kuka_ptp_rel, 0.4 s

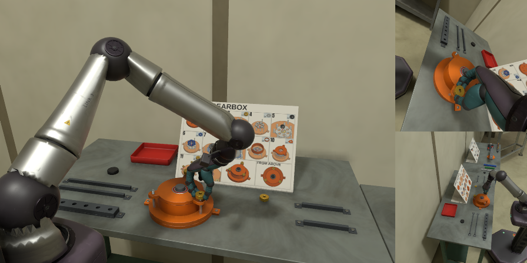R joints 8 53 -52 94 -112 -89 29, 437 -214 91, 0 0 -100, 36 93 0, 21, tips 15 29 124, 23 65 125, 6 65 125, -10 43 56, -22 41 51. Torso joints 716. Base. Camera -298 -445 586, 89 29 -36, 30 -95 -1

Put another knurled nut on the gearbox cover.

PTP_REL {A1 -11.63, A2 -6.34, A3 -6.26, A4 18.25, A5 21.58, A6 23.92, A7 24.97}
GRIP(6.2)
SET_thumb({thumb_x -0.3, thumb_y -1.5, thumb_z 1.0})
SET_middle({middle_x 0.0, middle_y 1.6, middle_z 0.8})
SET_torso({t1 0.8})
